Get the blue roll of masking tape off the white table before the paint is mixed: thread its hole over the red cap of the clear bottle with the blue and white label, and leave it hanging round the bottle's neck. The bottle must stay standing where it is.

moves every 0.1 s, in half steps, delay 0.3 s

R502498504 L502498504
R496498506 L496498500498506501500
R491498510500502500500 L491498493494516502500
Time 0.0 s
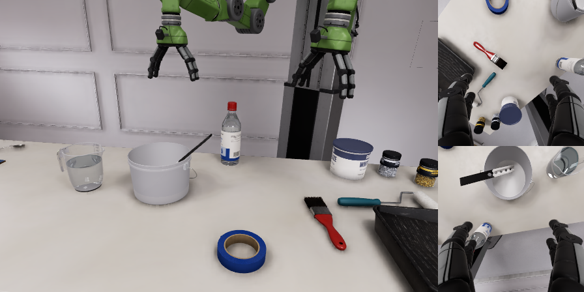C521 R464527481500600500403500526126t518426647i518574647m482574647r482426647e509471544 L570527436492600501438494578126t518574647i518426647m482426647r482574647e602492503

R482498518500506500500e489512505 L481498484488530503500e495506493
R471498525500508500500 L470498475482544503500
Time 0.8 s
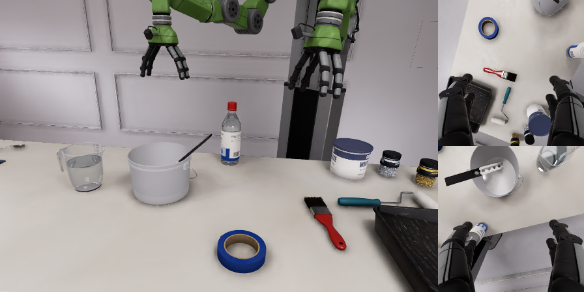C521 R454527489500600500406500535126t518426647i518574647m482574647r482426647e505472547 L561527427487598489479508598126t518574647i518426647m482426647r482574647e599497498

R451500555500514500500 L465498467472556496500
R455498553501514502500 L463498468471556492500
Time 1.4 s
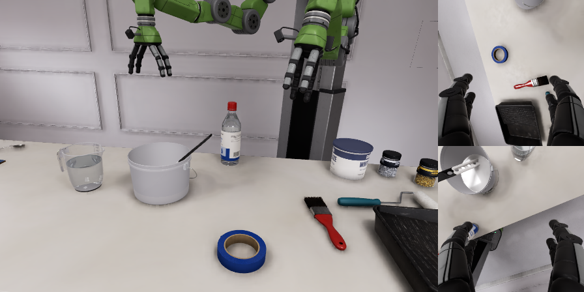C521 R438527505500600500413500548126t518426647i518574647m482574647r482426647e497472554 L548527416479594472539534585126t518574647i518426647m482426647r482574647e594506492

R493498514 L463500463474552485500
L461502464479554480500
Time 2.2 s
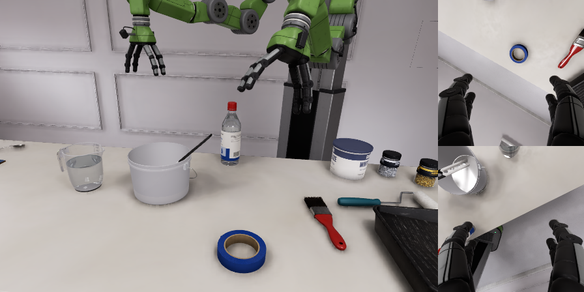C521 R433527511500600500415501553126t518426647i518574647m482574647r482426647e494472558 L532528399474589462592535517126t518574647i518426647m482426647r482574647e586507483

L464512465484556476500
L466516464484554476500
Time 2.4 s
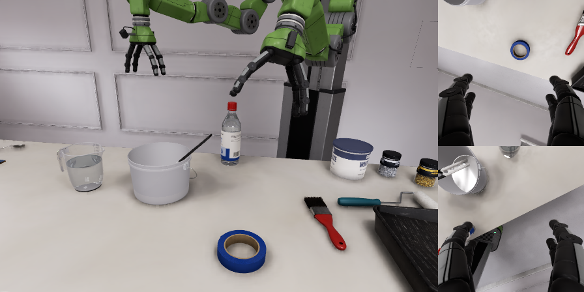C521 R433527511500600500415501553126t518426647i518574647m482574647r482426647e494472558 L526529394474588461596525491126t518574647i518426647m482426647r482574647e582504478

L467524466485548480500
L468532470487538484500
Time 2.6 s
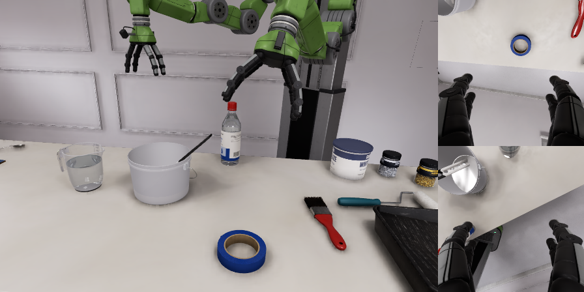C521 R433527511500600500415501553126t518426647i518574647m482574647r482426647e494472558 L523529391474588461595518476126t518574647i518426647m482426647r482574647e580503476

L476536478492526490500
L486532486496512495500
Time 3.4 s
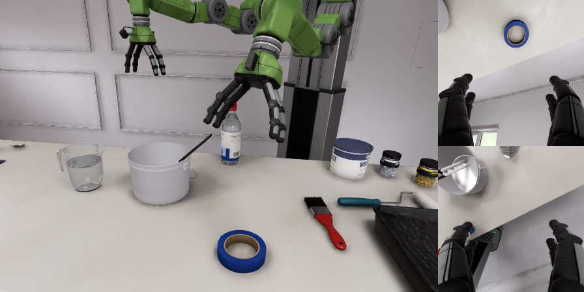C521 R433527511500600500415501553126t518426647i518574647m482574647r482426647e494472558 L514539382474588462582500443126t518574647i518426647m482426647r482574647e574498469

hold
R504498505 L502498504
L502496506
hold
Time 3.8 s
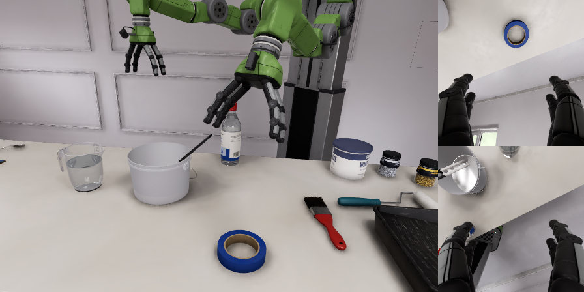C521 R433527511500600500415501553126t518426647i518574647m482574647r482426647e494472558 L514539382474588461582500443126t518574647i518426647m482426647r482574647e574498469

hold
R502498504
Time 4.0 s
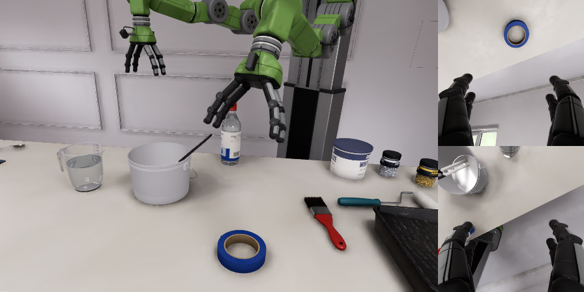C521 R433527511500600500415501553126t518426647i518574647m482574647r482426647e495472558 L514539382474588462582500443126t518574647i518426647m482426647r482574647e574498469

L501500502
R502504504 L501504502
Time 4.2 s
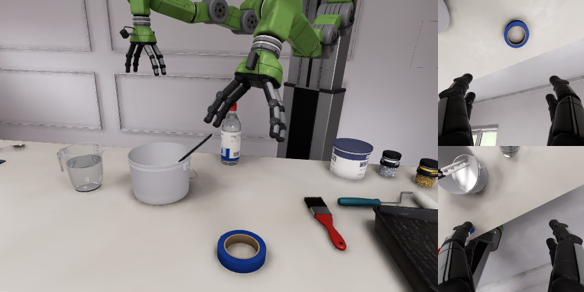C521 R433527511500600500415501553126t518426647i518574647m482574647r482426647e495472558 L515539382474588461582500443126t518574647i518426647m482426647r482574647e574498469

R502514504e498516496 L502512504e498516496
R503524503e497512497 L502522504e497530497
R503534501e498536496 L502534504e498538496
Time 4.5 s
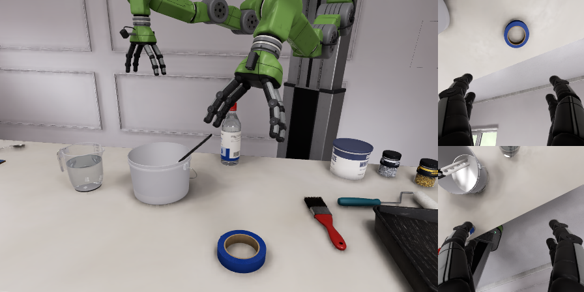C521 R433527511500600500415501553126t518426647i518574647m482574647r482426647e495472558 L514539382474588462582500443126t518574647i518426647m482426647r482574647e574498469

R500538500e496550495 L500538500e497540497
R502552504e497560497 L501550502e497550497
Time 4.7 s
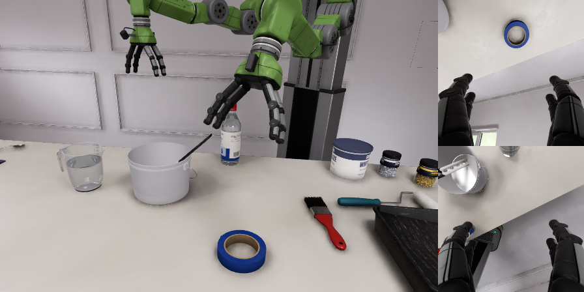C521 R433528511500600500415501553126t518426647i518574647m482574647r482426647e495474558 L514540382474588461582500443126t518574647i518426647m482426647r482574647e574499469

R502556504e497556499 L501556502e497552499
R502562504e497556499 L502560504e499550498
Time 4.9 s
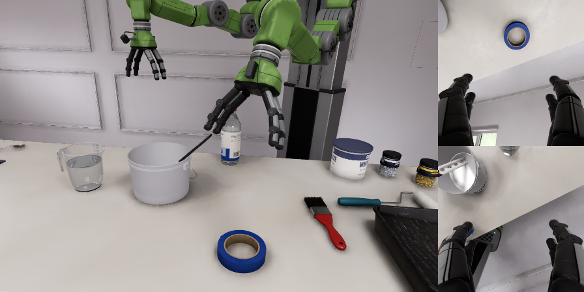C521 R433532511500600499415500553126t518426647i518574647m482574647r482426647e495476558 L514544382474588461582500443126t518574647i518426647m482426647r482574647e574504469

R502556504e497552497 L502556504e499548498
R502546504e497548497 L502548504e497546499
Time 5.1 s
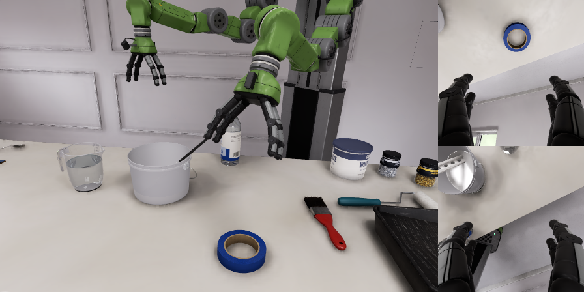C521 R433537511500600500415501553126t518426647i518574647m482574647r482426647e495483558 L514549382474588462582500443126t518574647i518426647m482426647r482574647e574509469

R503542503e497546497 L501542502e497544497
R503544501e497544497 L501542502e497542497
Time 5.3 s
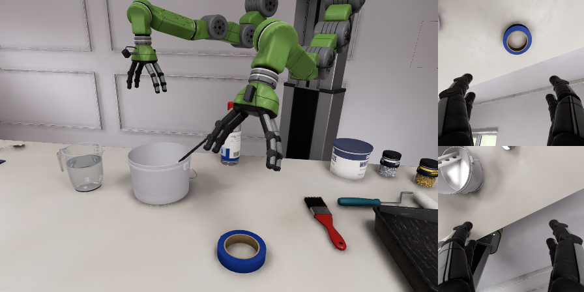C521 R433544511501600500415501553126t518426647i518574647m482574647r482426647e495489558 L514556382474589462582500443126t518574647i518426647m482426647r482574647e574515469

R503544501e497544497 L501542502e498542496
R501544502e497544497 L502544504e499542498
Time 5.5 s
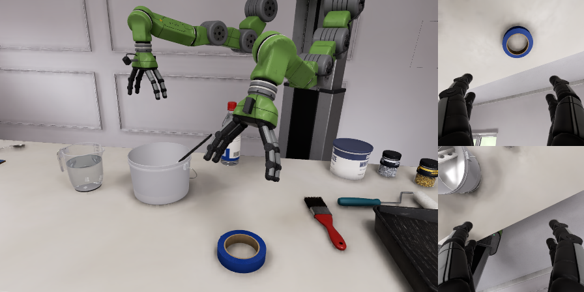C521 R433549511500600500415501553126t518426647i518574647m482574647r482426647e495494558 L514562382474588462582500443126t518574647i518426647m482426647r482574647e574520470

R502542504e497542497 L502540504e499540498
R502542504e497540499 L501540502e498538496
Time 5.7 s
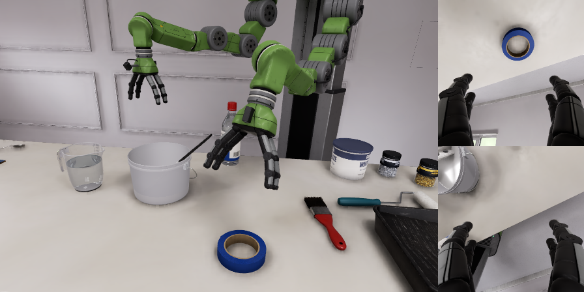C521 R433554511500600500415501553126t518426647i518574647m482574647r482426647e495499558 L514566382474588462582500443126t518574647i518426647m482426647r482574647e574525469

R502538504e497540497 L501538502e498538496
R502540504e497540497 L503540501e498540496
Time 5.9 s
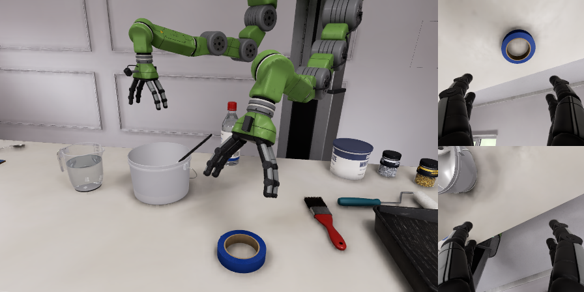C521 R433559511500600500415501553126t518426647i518574647m482574647r482426647e495504558 L514571383474588462582500443126t518574647i518426647m482426647r482574647e574530470

R501542502e497542497 L501542502e499542498
R503546501e498546496 L501544502e499542498
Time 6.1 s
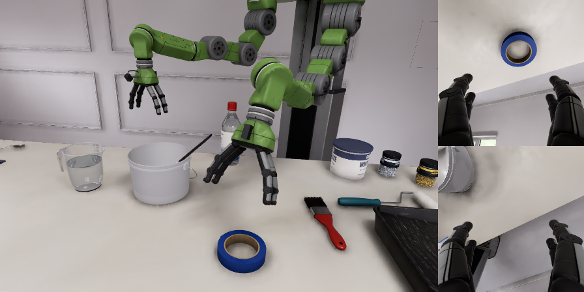C521 R433564511500600500415501553126t518426647i518574647m482574647r482426647e495508558 L514575382474588462582500443126t518574647i518426647m482426647r482574647e574534469

R503542501e498544496 L502542504e497542499
R502540504e499542498 L502540504e499540498
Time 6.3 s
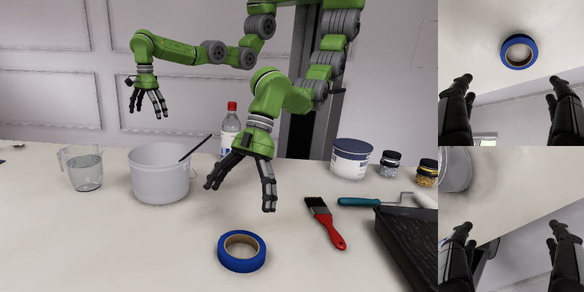C521 R433568511500600500415501553126t518426647i518574647m482574647r482426647e495513558 L514580382474588461582500443126t518574647i518426647m482426647r482574647e574539469

R502540504e497540499 L501538502e499538498
R502540504e497540497 L501538502e497538497
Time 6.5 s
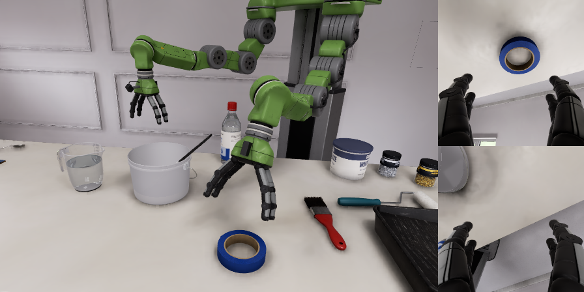C521 R433573511500600500415501553126t518426647i518574647m482574647r482426647e495518558 L514585382474588462582500443126t518574647i518426647m482426647r482574647e574543469

R503536501e497538497 L501536502e498538496
R501528502e497534497 L501530502e497538497
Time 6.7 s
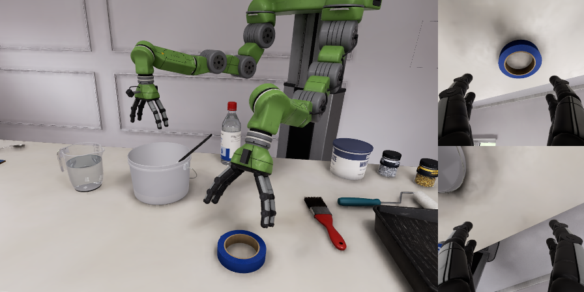C521 R433577511500600500415501553126t518426647i518574647m482574647r482426647e495522558 L514589383474588462582500443126t518574647i518426647m482426647r482574647e574548470

R501520502e497526497 L501518502e497528497
R502510504 L503508503
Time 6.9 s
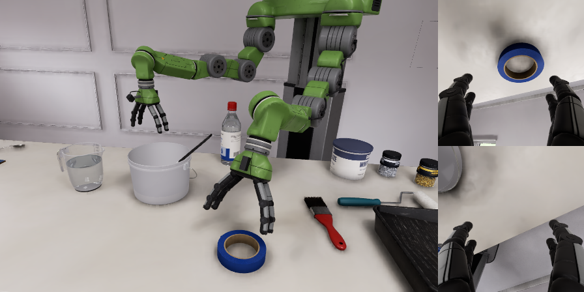C521 R433582511500600500415501553126t518426647i518574647m482574647r482426647e495527558 L514594382474588461582500443126t518574647i518426647m482426647r482574647e574552469

hold
R503500503
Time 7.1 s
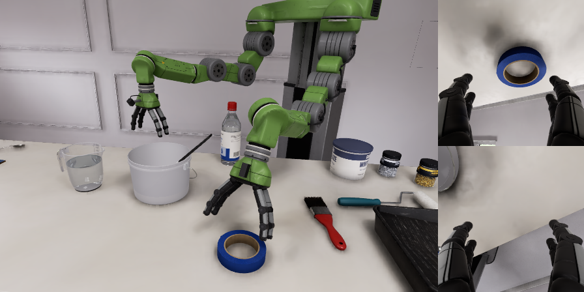C521 R433585511500600500415501553126t518426647i518574647m482574647r482426647e495530558 L514597382474588461582500443126t518574647i518426647m482426647r482574647e574557469

hold
hold
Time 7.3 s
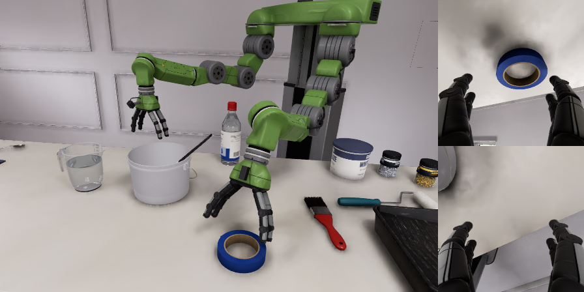C521 R433586511500600500415501553126t518426647i518574647m482574647r482426647e494532558 L514598382474588461582500443126t518574647i518426647m482426647r482574647e574559469

L500500500
L504506494504500498500
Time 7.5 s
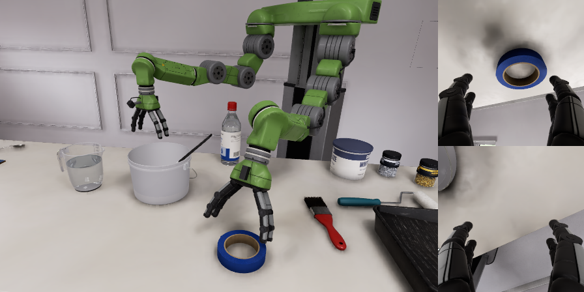C521 R433586512500600500415501553126t518426647i518574647m482574647r482426647e495532558 L515598383474588461582500443126t518574647i518426647m482426647r482574647e574558469

L508514488507500495500t500497500i500503500m500503500r500497500
L511526480510500494500t500497501i500504502m500504502r500496502
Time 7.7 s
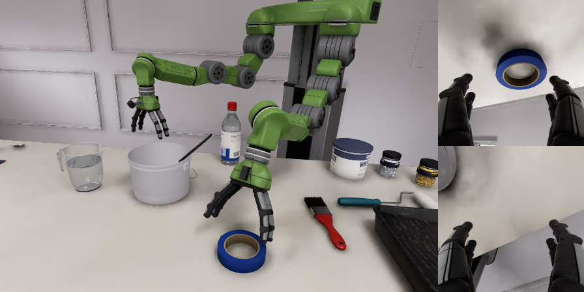C521 R433586511500600500415501553126t518426647i518574647m482574647r482426647e495532558 L515598383474588462582500443126t518574647i518426647m482426647r482574647e574558469

L512538478513500490500t500491503i500513504m500513504r500487504
L510540483511500491500t500498500i500501500m500501500r500499500
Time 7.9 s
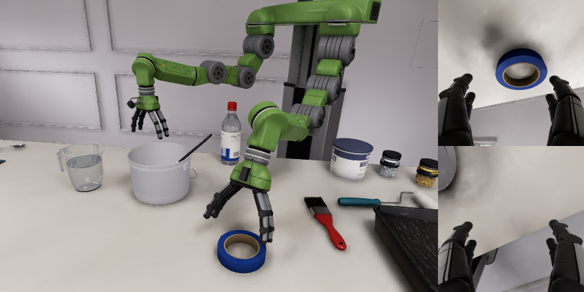C521 R433586511500600500415501553126t518426647i518574647m482574647r482426647e495532558 L515599382474589462582500443126t518574647i518426647m482426647r482574647e574558468

L507534491508500494500t500496501i500507502m500507502r500493502
L505524496t500503498i500495497m500495497r500505497
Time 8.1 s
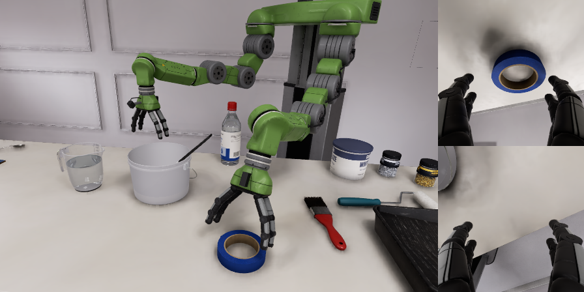C521 R433586511500600500415501553126t518426647i518574647m482574647r482426647e495532558 L516602380476591466582500443126t518572647i518428647m482428647r482572647e573555466

L502512499t500497499i500502498m500502498r500498498
L502506504t500492499i500506498m500506498r500494498
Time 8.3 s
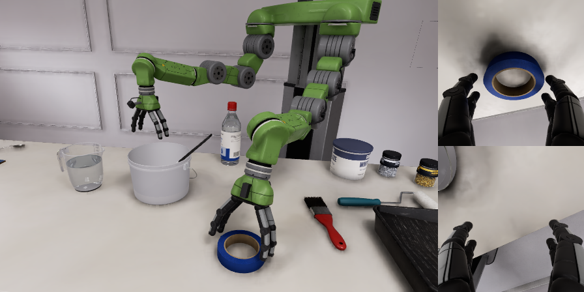C521 R433586511500600500415501553126t518426647i518574647m482574647r482426647e495532558 L517606378480593470582500443117t518567649i518434649m482435649r482566649e572550462

Lt500488499i500509499m500509499r500491499
Lt500489500i500511500m500510500r500490500
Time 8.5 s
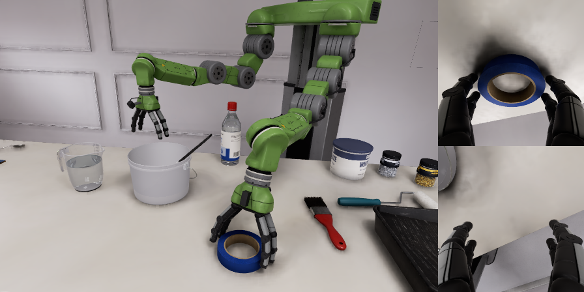C521 R433587511500600500415501553126t518426647i518574647m482574647r482426647e495532558 L517610377481594472582500443117t518567648i518434649m482434649r482566649e571547460

Lt500492500i500512500m500511500r500489500
Lt500499501i500503501m500502500r500498500
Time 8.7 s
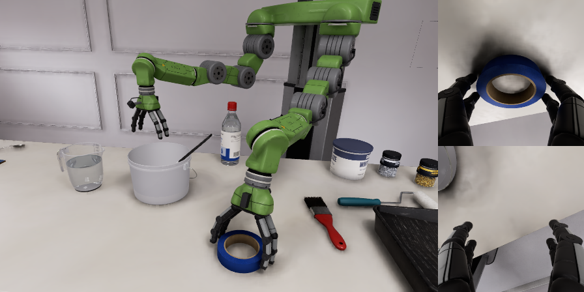C521 R433586511500600500415501553126t518426647i518574647m482574647r482426647e495532558 L517610377480594472582500443115t518566647i518434647m482436647r482564647e571547460

Lt500496502i500512502m500512501r500489501
Lt500489502i500523502m500523501r500477501
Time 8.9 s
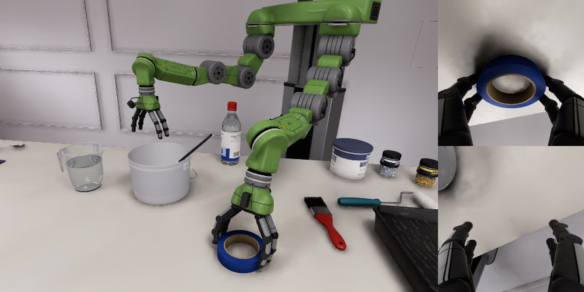C521 R433586512500600500415501553126t518426647i518574647m482574647r482426647e495532558 L517610377480594472582500443103t518559646i518440646m482442647r482558647e571547460

Lt500484502i500528501m500529500r500471500
Lt500484501m500527500
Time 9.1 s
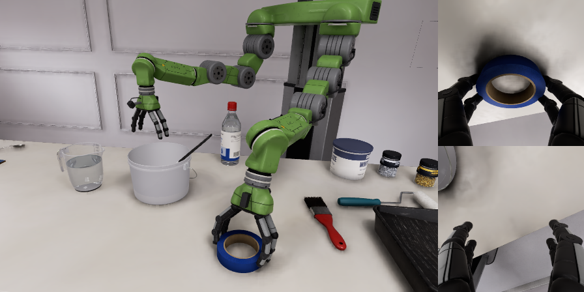C521 R433586511500600500415501553126t518426647i518574647m482574647r482426647e495532558 L517610377480594472582500443101t518558646i518441646m482442647r482557647e571547460

hold
hold
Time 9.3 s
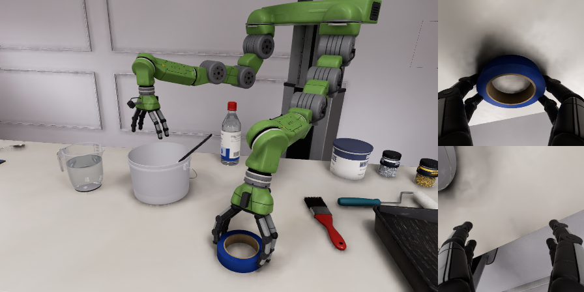C521 R433586512500600500415501553126t518426647i518574647m482574647r482426647e495532558 L517610377480594472582500443099t518558648i518443647m482444647r482557647e571547460

R501492502 L502498504
R501482502e497482499 L502488504e497482499
R501470502e499468498 L502472504e497466499
R503458503e499458498 L502456504e497452499
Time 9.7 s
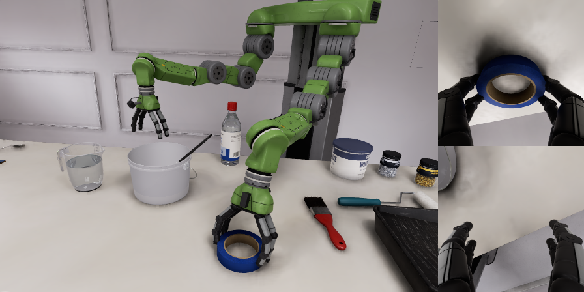C521 R433586512500600500415501553126t518426647i518574647m482574647r482426647e495532558 L517610377480594472582500443098t518558648i518443647m482444647r482557647e571547460

R503450503e498452496 L504446505e497450499
R502442504e497446497 L502436504e497448497
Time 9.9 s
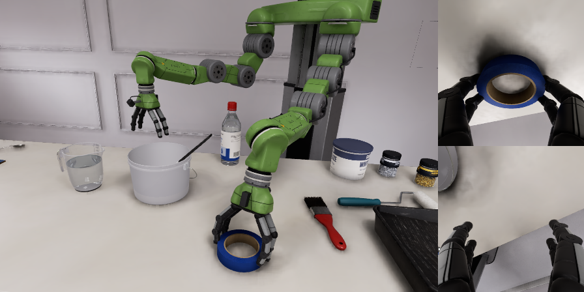C521 R433584511500600500415501553126t518426647i518574647m482574647r482426647e494531558 L517609377481594472582500443098t519558648i518443647m482444647r482557647e571546460

R502444504e497448497 L501440502e496448495
R501452502e497454497 L501450502e496450495
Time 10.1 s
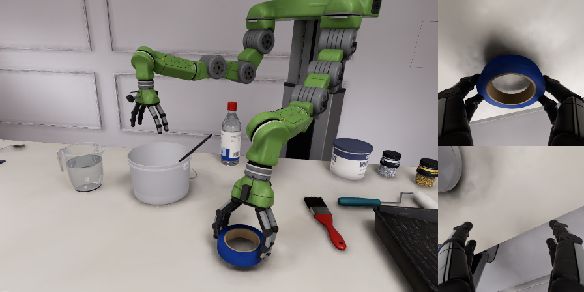C521 R433579511500600500415501553126t518426647i518574647m482574647r482426647e495527558 L517604377481594472582500443098t519558648i518443647m482444647r482557647e571542460

R501456502e497456497 L502454504e497452497
R501456502e497456497 L502454504e497452497
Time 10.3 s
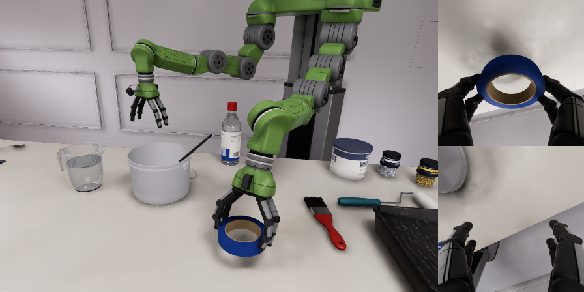C521 R433573511500600499415500553126t518426647i518574647m482574647r482426647e495521558 L517597377480594472582500443098t519558648i518443647m482444647r482557647e571537460

R502454504e497456497 L502452504e497450497
R503458503e497458499 L502454506e497450497
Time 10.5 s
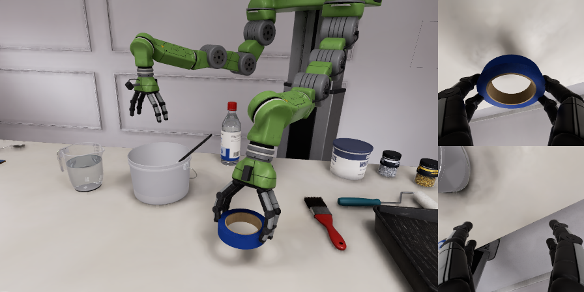C521 R433567511500600500415501553126t518426647i518574647m482574647r482426647e494514558 L517592377481594472582500443098t519558648i518443647m482444647r482557647e571530460

R503454503e499454498 L502452506e497448497
R502454504e497452497 L502452504e496446495
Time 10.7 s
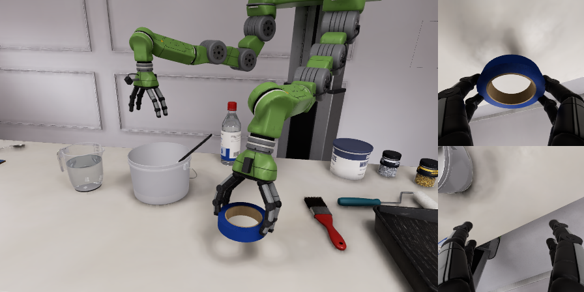C521 R433564511500600500415501553126t518426647i518574647m482574647r482426647e494511558 L517588377481594472582500443098t519558648i518443647m482444647r482557647e571528460

R502452504e497452497 L502450504e496448495
R502456504e497456497 L502452504e496450495
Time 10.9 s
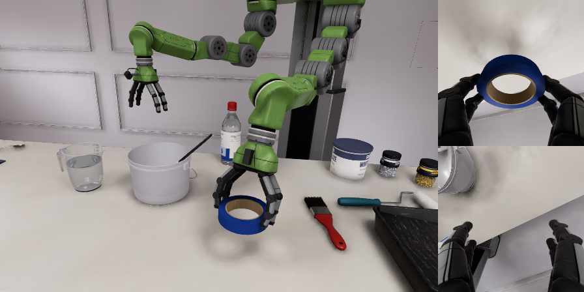C521 R433560511500600500415501553126t518426647i518574647m482574647r482426647e494507558 L517584377481594472582500443098t519558648i518443647m482444647r482557647e571523460

R502456504e497456497 L502454504e496450495
R502456504e497456497 L502454504e496450495
